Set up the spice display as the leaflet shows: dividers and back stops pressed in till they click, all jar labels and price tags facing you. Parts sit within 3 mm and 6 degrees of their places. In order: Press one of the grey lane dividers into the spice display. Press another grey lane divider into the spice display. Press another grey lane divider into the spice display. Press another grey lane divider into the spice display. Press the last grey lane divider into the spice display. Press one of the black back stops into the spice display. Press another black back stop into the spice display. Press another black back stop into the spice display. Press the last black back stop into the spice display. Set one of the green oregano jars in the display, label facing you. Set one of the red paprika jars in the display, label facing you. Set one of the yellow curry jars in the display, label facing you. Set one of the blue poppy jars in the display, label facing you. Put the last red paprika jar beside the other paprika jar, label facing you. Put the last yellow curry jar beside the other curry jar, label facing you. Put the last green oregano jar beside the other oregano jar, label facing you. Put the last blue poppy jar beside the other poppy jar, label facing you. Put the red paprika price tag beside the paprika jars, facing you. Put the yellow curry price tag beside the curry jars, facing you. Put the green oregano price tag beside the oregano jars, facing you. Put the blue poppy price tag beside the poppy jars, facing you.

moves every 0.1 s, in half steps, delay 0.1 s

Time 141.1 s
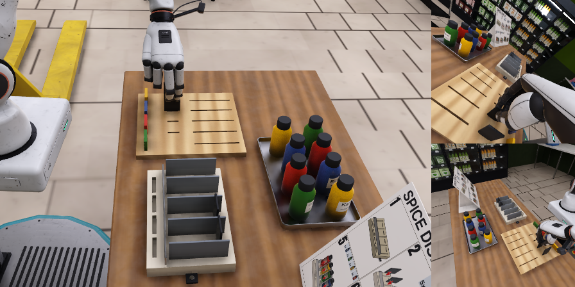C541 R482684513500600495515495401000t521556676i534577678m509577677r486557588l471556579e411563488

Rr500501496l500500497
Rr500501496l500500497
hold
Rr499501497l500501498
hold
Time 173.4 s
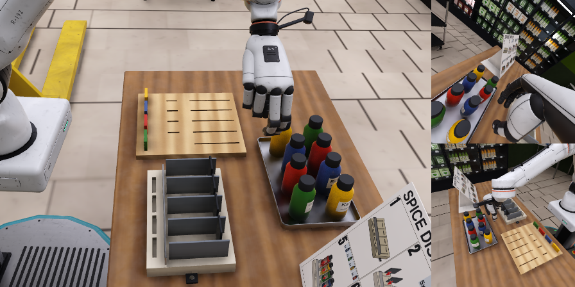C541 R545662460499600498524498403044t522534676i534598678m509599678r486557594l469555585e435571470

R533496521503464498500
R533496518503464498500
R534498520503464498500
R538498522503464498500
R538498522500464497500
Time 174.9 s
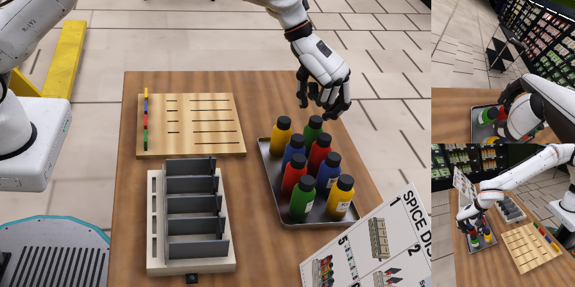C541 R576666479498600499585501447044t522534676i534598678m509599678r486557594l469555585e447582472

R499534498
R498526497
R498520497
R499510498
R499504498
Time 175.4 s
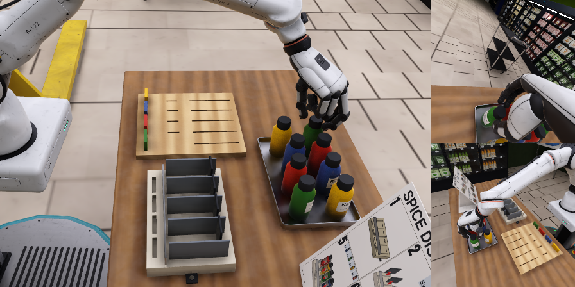C541 R577674479500600500585500447044t522534676i534598678m509599678r486557594l469555585e448583472

hold
hold
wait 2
R498498497
R499496496
hold
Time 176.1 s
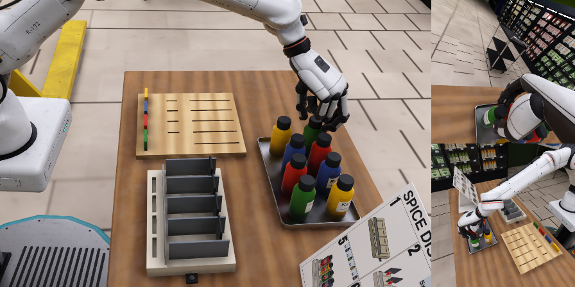C541 R577674479500600500585500447044t522534676i534598678m509599678r486557594l469555585e448583472

R498498497
hold
hold
Rt500502500i500496500m500497500
Rt500505500i500494500m500495500
Ri500494500m500495500
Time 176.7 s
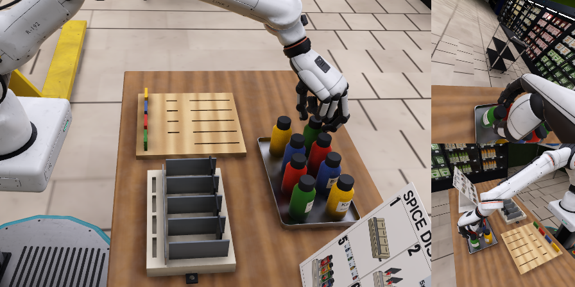C541 R577674479500600500585500447041t522535676i534596678m509597678r486557594l469555585e448583472

Rt500504500i500494500m500495500
Rt500503500i500494500m500495500
Rt500503500i500494500m500495500
Rt500499500i499499499m500495500
Rm500495500
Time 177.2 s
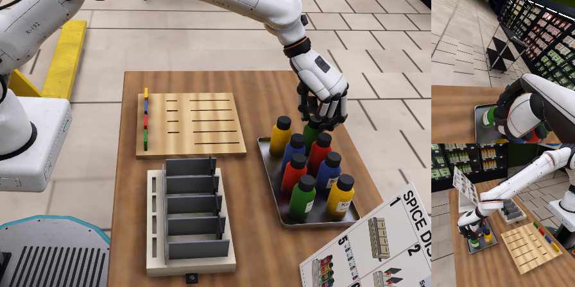C541 R577674479500600500585500447029t522539677i534589679m509589678r486557594l469555585e448583472

Rt500506499i499495499m500498499r500500499l501500499
Rt501518496i499490498m500496497r500500496l501501497
Rt501522494i499488497m500494496l501501496
Rt502520495m500492497r500500496l501501496
Rt502520495i498488497r500500496l501501496
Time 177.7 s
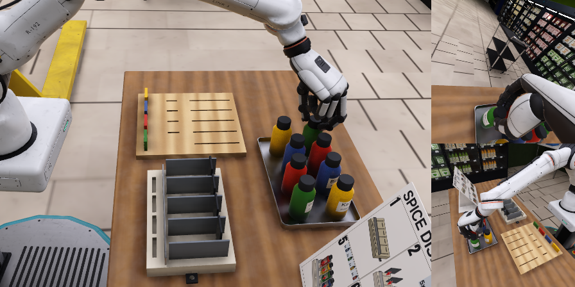C541 R577674479500600500585500447026t521541676i534588678m509588677r486557590l470556581e448583472

Rm499491497r500500496
Rt502521494i498487496r500501496l500501497
R497496500t503522494r500501496l500501497
R497488500r500501496l500501497
R499476498t503523494i497487496r500501496l500501497
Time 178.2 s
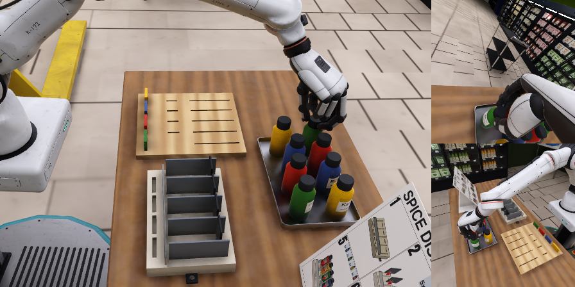C541 R577674479500600500585500447025t521541676i535587678m508587678r486558584l470558576e447583472

R499462498500498500500t503524493i497486495m500491496l500501497
R499454498500496500500t503525493r499502498
R499446498500490500500t504527492i497484495m500489496r499502498
R499442498501482502500
R499434498501476502500r500502499
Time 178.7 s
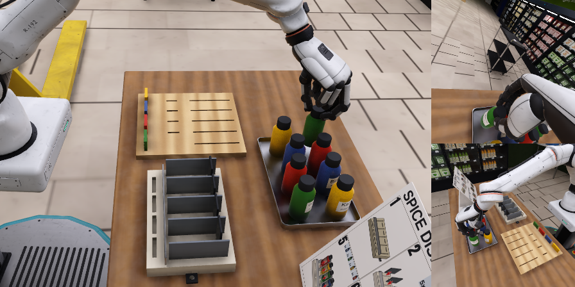C541 R577663479500600500588500452025t521541676i534587678m508587678r486560580l469559573e445580470

R499426498502470499500
R497420500502468499500
R495416494502466499500
R483422483502464499500
R468438466503464500500
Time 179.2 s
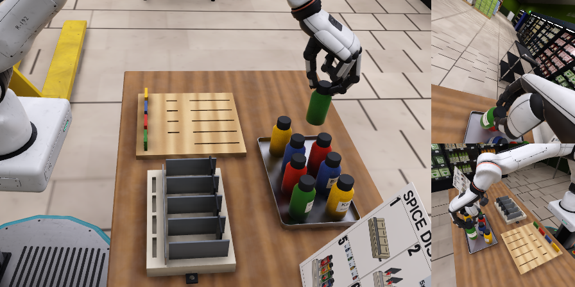C541 R577643479500600500598500480025t522541676i534587679m508587678r486561580l469559572e439574465

R452466451503464500500
R441488439503464500500
R435500436503464500500
R434502437501464502500i497483494m500490496
R433502435501464502500
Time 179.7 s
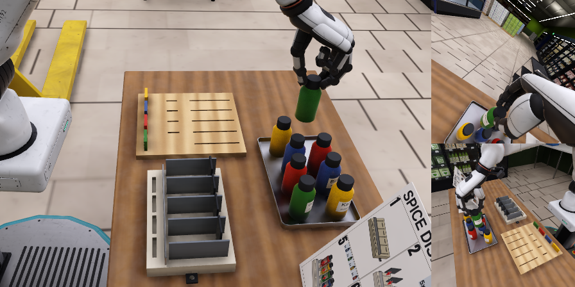C541 R563637465501600500599500514025t522541676i534587679m508587678r486561580l469559572e426564456

R435502439502464503500
R435504439502464503500
R435506439502464503500
R435504439502466503500
R438504439502466503500
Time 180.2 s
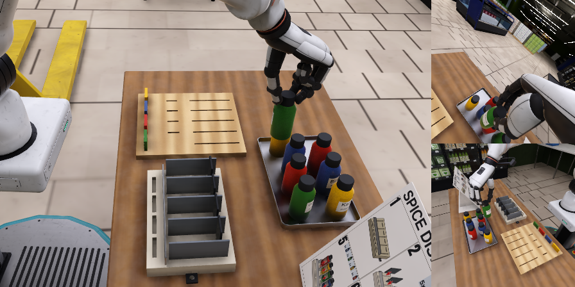C541 R546638449501600500588499547025t522541676i535587679m509587678r486561580l469559572e418560449

R438504439501464504500
R435504439501464504500
R432504438501464504500
R433506440501464504500
R435506441502464506500
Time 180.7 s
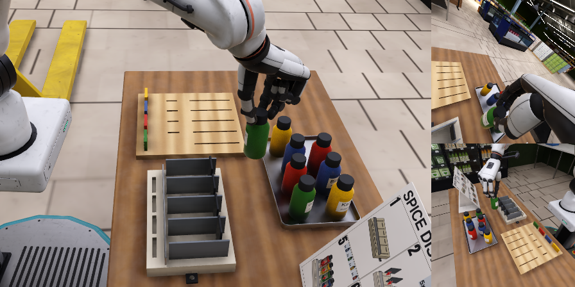C541 R528639431502600500565499576025t522541676i535587678m509587678r486561580l469559572e415560443

R436506443502464506500
R440506445500466507500
R443504445499468506500
R449504451499472506500
R451506454499474506500t504527492i496482494m500491496
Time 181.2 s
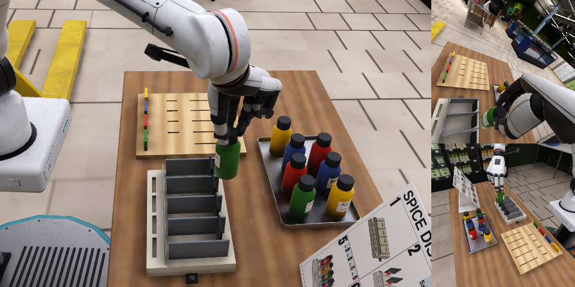C541 R514640417501600500541499591025t522541676i535587678m509587678r486561580l469559572e417562436

R456510460502478506500
R461518464502482506500
R471526474499488506500
R482532486
R489532495
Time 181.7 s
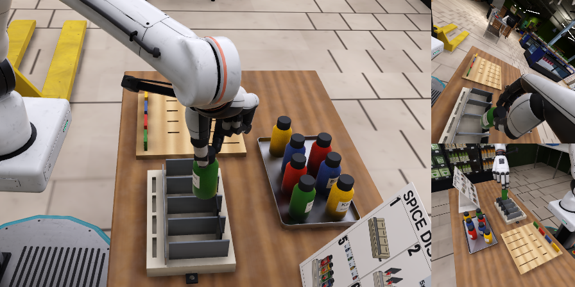C541 R505645408500600500525500597025t522541676i534587679m509587678r486561580l469559572e418564432

R494528499500500503500
R497522500
R498516501
hold
hold
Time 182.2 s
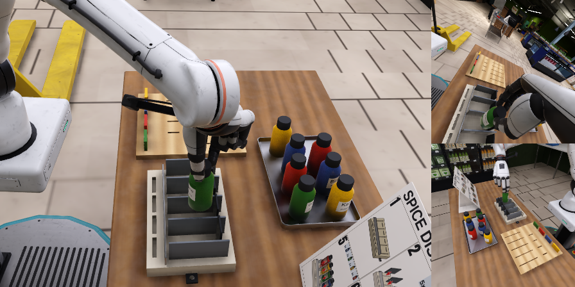C541 R504652408498600500525500597025t522541676i534587679m509587678r486561580l469559572e420565431

hold
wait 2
R498504501502498499500
R498508501502496499500
R498514501500496500500
R501516502500496500500
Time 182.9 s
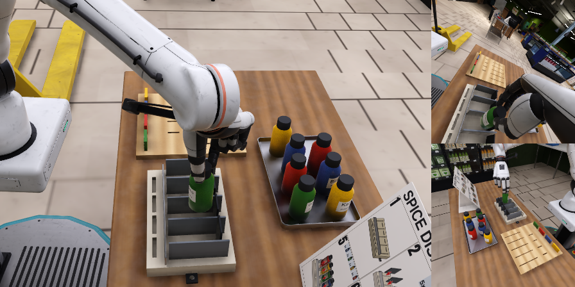C541 R504653408499600501523499597025t522541676i534587679m509587678r486561580l469559572e420566431

R501522502
R501524502
R501524502
R501526502
R501526502
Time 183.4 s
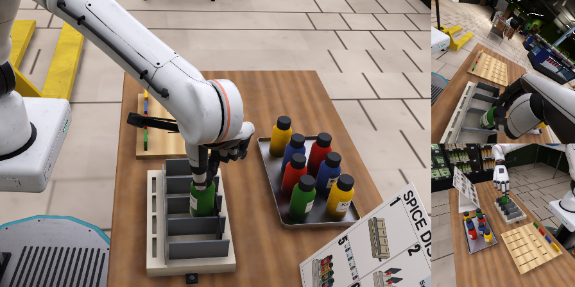C541 R505661408498600501522499598025t522541676i534587679m509587678r486561580l469559572e423567429

R501522502i496481493m500492497
R500516500
R498514501
R498514501
R498512501
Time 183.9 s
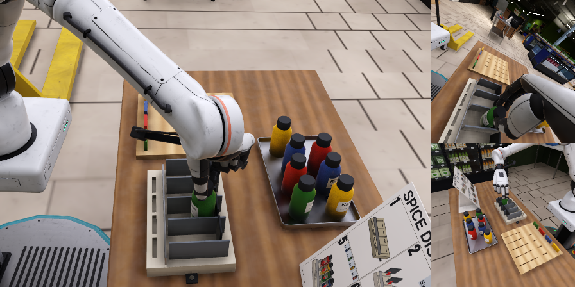C541 R506666408498600501522499598025t522541676i534587679m509587678r486561580l469559572e424569428

R497508502
R497504502
R498502501
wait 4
Rt502514497i498490497m500496499
Rt500501500i500499500m500499500
Rt500499500i500501500m500501500
Rt500499500i500502500m500502500
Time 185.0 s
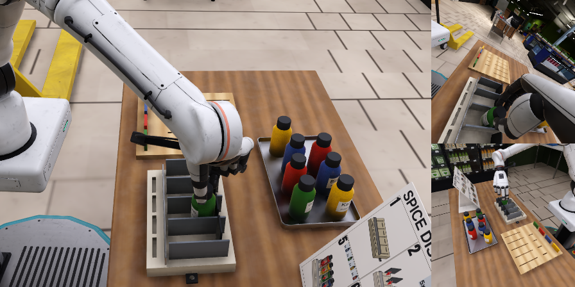C541 R506668408498600501522499598028t522539677i534588679m509587678r486561580l469559572e424569428

Rt500499500i500502500m500503500
Rt500498500i500503500m500503500
Rt500494499i499510499m500509500r500497504l500498504
Ri499508499r500496505
Rt500498500i500505500m500505500r500497510l501496505
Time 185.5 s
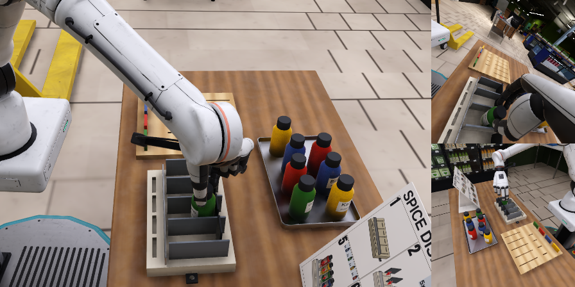C541 R506668408498600501522499598044t522533676i533598678m509597678r486558584l469557576e425569428

Rt500502500l501499507
Ri500499500r500500506l501499505
Rr500500503l500501504
Rt499501500r500500503l500500503
hold
hold
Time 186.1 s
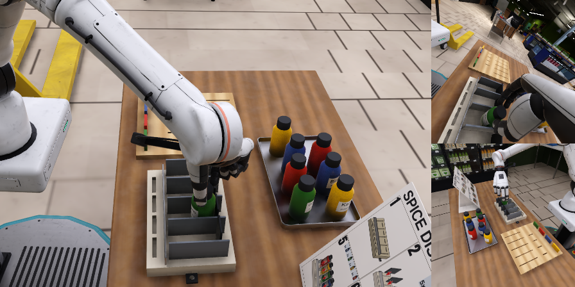C541 R506668408498600501522499598041t521536676i533597678m509597678r486557593l469556584e425569428

R497488500
R498476501
R498464501500502500500
R500462503500504500500
R511460512500506500500
R527464523500508500500
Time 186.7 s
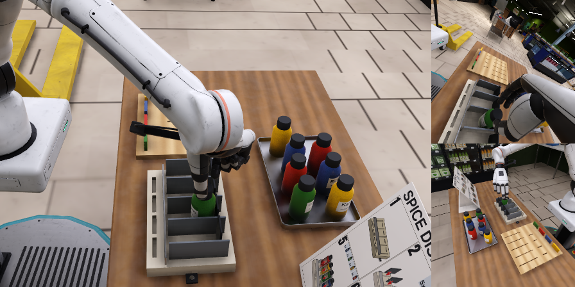C541 R506661408499600501524499597040t521536676i533597678m509597678r486557593l469556584e423567430

R545478534500512500500
R556490543500514500500
R566498549499514498500
R570500551499516498500
R569502553500518497500
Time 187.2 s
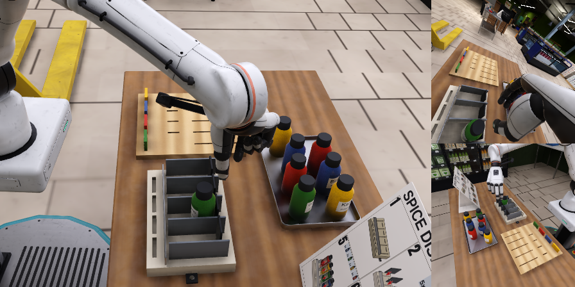C541 R521657419498600501535500594040t521536676i533597678m509597678r486557594l469556584e428569433

R569502553499516496500
R570502555499516496500
R571502557499516496500
R572502554499516496500
R572500554499518496500
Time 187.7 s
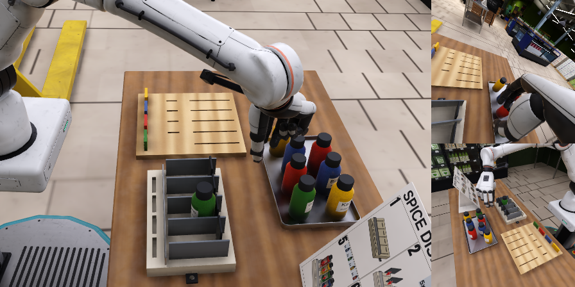C541 R541658433497600501549501587040t521536676i533597678m509597678r486557594l469556584e437574438

R572502554499518496500
R575502554501516494500
R573504553501516494500
R570502551499516496500
R566500549499516496500
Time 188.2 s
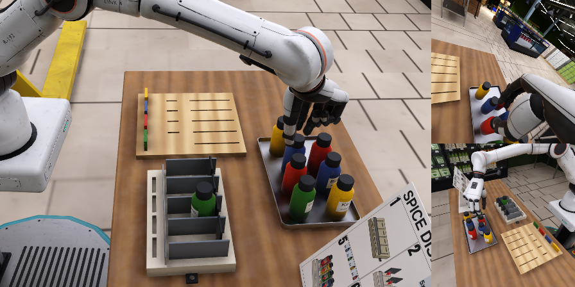C541 R561659448497600501562501578040t521536676i533597678m509597678r486557594l469556584e447583443

R562502544499514496500
R558506542499514496500
R552512536499512496500
R539522529499512496500
R530534520499510496500
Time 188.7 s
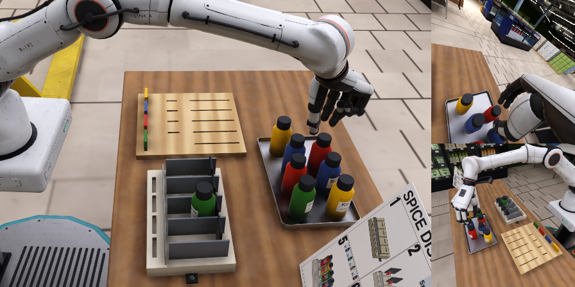C541 R576661459498600500571501570040t521536676i533597678m509597678r486557594l469556584e455593447

R514540509499508496500
R506540501
R499534498500502497500
R497528500
R497520500
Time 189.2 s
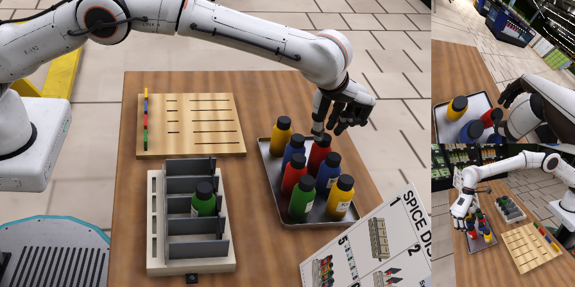C541 R580671461499600500575501566040t521536676i533597678m509597678r486557594l469556584e456595448

R497514500
R497508500
hold
hold
hold
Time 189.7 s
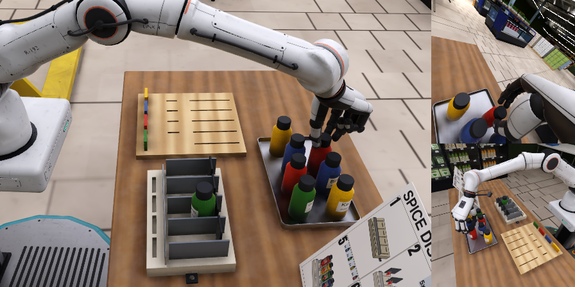C541 R579674461500600500575500566040t521536676i533597678m509597678r486557594l469556584e456595448

hold
Rt500504500i500495500m500495500
hold
Ri500495500m500495500
Rt500503500i500495500m500495500
Rt500503500i500495500m500495500
Rt500498500i500495500m500495500
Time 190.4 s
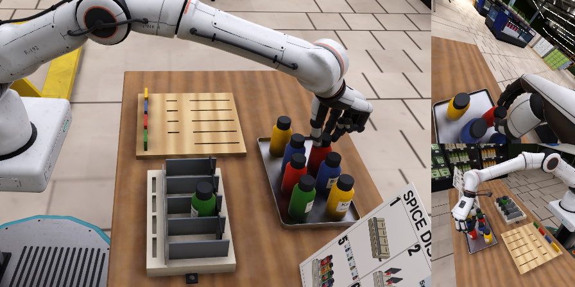C541 R579674461500600500575500566030t521539676i533590678m509590678r486557594l469556584e456595448

Rt500505499i500498499m500498499
Rt501516496i499494498m500494497r500500497l501500497
Rt503527492i499491496m499491495r500500496l501501496
Rt503528492i498488496m499488495r500500496
Ri498487496m499487495r500500496l501501496
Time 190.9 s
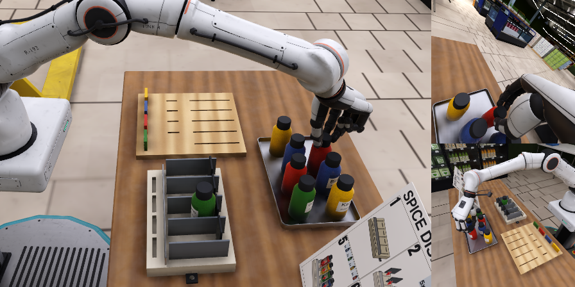C541 R579674461500600500575500566026t522542676i534589678m509589677r486557590l470556581e456595448

Rr500500496
Rr500501496l500501497
Rt502525492r500501496l500501497
hold
R499492498r499501496l500501497
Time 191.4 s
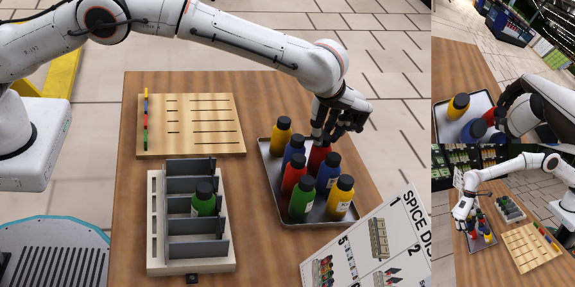C541 R579674461500600500575500566026t522542676i534589678m508588678r486558584l470558576e456595448

R499482498
R497472500500504500500
R497462500500508500500r500502498l500501498
R497458500500512500500
R497464500500518500500
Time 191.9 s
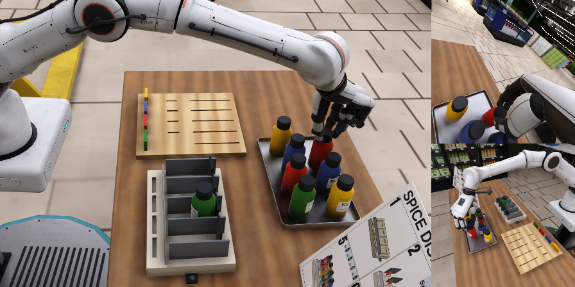C541 R580668461500600500578500563026t522542676i534589678m508588678r486560581l469559573e455591449

R497468500500524500500
R497468500499528498500
R497464500499532498500
R498460501500534500500
R500458500499536498500
